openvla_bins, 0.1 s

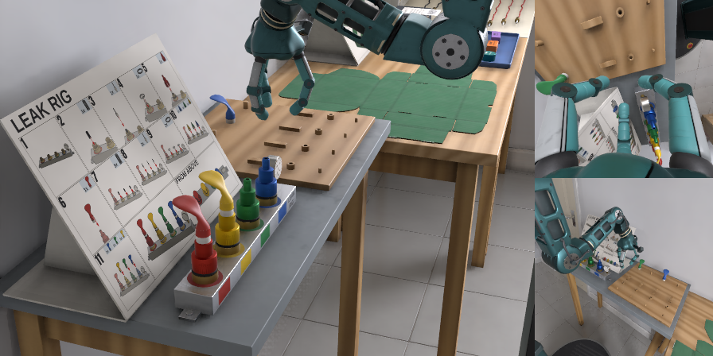R 13 -125 1376, 1 91 42, 40 38 -83, 50, tips 0 -33 152, 29 17 153, -29 17 152. Base. Camera 605, 0 -90 -43

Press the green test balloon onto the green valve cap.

114 125 137 127 129 129 86 128 128 128 128 128 128 128 128 128 128 128 128
